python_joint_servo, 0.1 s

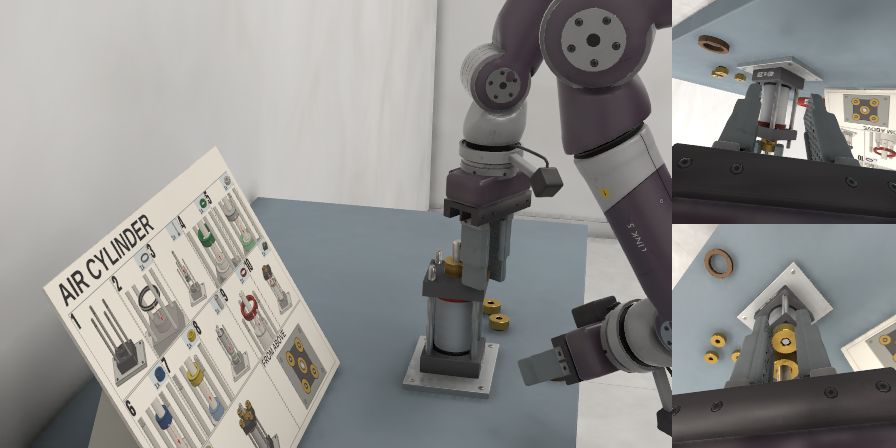R joints -28 44 31 76 0 29 51, 444 17 142, 0 0 -100, 40 92 0, 24. L joints 4 52 64 95 -32 -80 -20, 350 91 80, 66 -48 -58, 59 81 0, 42. Torso joints 888. Base. Camera 173 1162 633, 34 -87 -35, -93 -37 1
right.servo_j([-0.490, 0.763, 0.536, 1.331, 0.008, 0.512, 0.897])
right.gripper.move(0.024)
left.servo_j([0.063, 0.901, 1.121, 1.663, -0.560, -1.401, -0.341])
left.gripper.move(0.042)
torso.move(0.888)
base.move(0.000, 0.000, 0.000)

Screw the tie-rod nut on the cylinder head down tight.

right.servo_j([-0.497, 0.781, 0.524, 1.311, 0.008, 0.526, 1.440])
right.gripper.move(0.000)
left.servo_j([0.064, 0.902, 1.120, 1.662, -0.562, -1.400, -0.341])
